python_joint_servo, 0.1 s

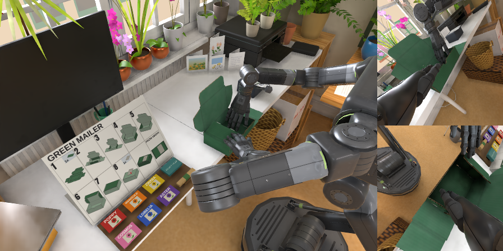R joints 52 23 -56 87 57 -95 -44, 464 -126 780, 3 -49 -87, -4 87 -49, 30, tips 56 104 74, 27 143 97, 4 153 102, -18 145 97, -40 123 85. L joints 85 55 -135 135 163 47 -83, 329 126 784, 20 -15 -97, -77 58 -25, 30, tips 56 -104 74, 27 -144 97, 5 -154 101, -17 -142 101, -40 -123 85. Torso joints 273. Base. Camera 52 760 1609, 48 -54 -69, -76 -65 -2
right.servo_j([0.915, 0.400, -0.970, 1.511, 0.987, -1.650, -0.763])
right.gripper.move(0.030)
right.move_thumb(0.056, 0.104, 0.074)
right.move_index(0.027, 0.143, 0.097)
right.move_middle(0.004, 0.153, 0.102)
right.move_ring(-0.018, 0.145, 0.097)
right.move_little(-0.040, 0.123, 0.085)
left.servo_j([1.486, 0.961, -2.350, 2.353, 2.839, 0.825, -1.443])
left.gripper.move(0.030)
left.move_thumb(0.056, -0.104, 0.074)
left.move_index(0.027, -0.144, 0.097)
left.move_middle(0.005, -0.154, 0.101)
left.move_ring(-0.017, -0.142, 0.101)
left.move_little(-0.040, -0.123, 0.085)
torso.move(0.273)
base.move(0.000, 0.000, 0.000)

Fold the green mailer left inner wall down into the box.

right.servo_j([0.922, 0.387, -0.998, 1.493, 0.960, -1.670, -0.750])
right.gripper.move(0.015)
right.move_middle(0.004, 0.145, 0.110)
right.move_ring(-0.018, 0.145, 0.098)
left.servo_j([1.454, 1.037, -2.345, 2.353, 2.717, 0.781, -1.419])
left.gripper.move(0.029)
left.move_thumb(0.055, -0.104, 0.074)
left.move_index(0.027, -0.144, 0.096)
left.move_middle(0.007, -0.152, 0.103)
left.move_ring(-0.018, -0.145, 0.097)
